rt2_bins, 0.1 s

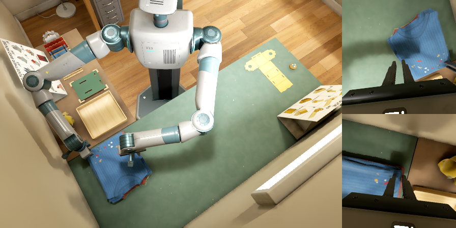R 567 -431 63, 0 0 -100, -79 -62 0, 22. L 596 -131 203, 0 0 -100, 24 -97 0, 20. Base. Camera 833 53 1452, -35 0 -94, -2 100 1

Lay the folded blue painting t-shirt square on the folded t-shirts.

0 124 126 128 128 128 128 212 128 128 128 128 128 128 215 128 128 128
